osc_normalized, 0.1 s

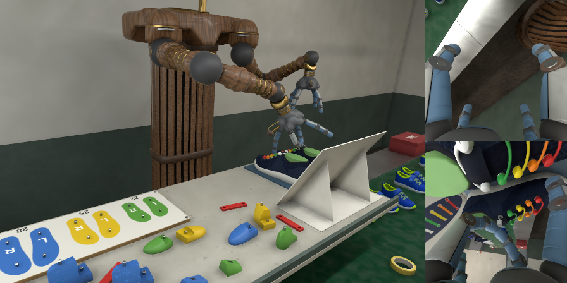R 557 202 135, 27 47 -84, -55 79 27, 0, tips 0 -7 163, 131 0 168, 0 8 163, -131 0 169. L 267 605 220, 0 0 -100, 0 -100 0, 195, tips 0 110 179, 110 0 179, 0 -110 179, -110 0 179. Base. Camera 1336 -947 557, -74 60 -31, 62 79 4

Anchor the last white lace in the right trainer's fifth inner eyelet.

[-0.004, -0.009, -0.002, 0.000, 0.000, 0.000, 1.00, 0.000, 0.000, 0.000, 0.000, 0.000, 0.000, 0.000, 0.000, 0.000, 0.000, 0.000, 0.000, 0.000, 0.000, 0.000, 0.000, 0.000, 0.000, -1.00, 0.000, 0.000, 0.000, 0.000, 0.000, 0.000, 0.000, 0.000, 0.000, 0.000, 0.000, 0.000, 0.000, 0.000, 0.000]
